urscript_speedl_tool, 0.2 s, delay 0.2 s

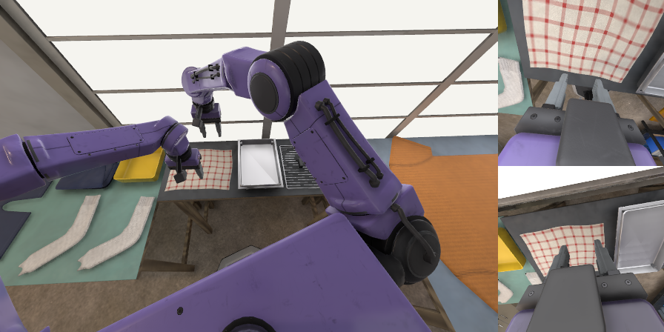R -148 489 471, 0 100 0, 100 0 7, 50. L -204 525 300, 0 100 0, 100 0 3, 50. Camera 611, 0 84 54, 100 0 0

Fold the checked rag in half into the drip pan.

speedl(in_tool([0.001, -0.046, 0.072, -0.03, -0.04, 0.02]), a=5) # right
rq_move(120) # right
speedl(in_tool([0.001, -0.001, 0.035, 0.00, 0.00, 0.00]), a=5) # left
rq_move(119) # left
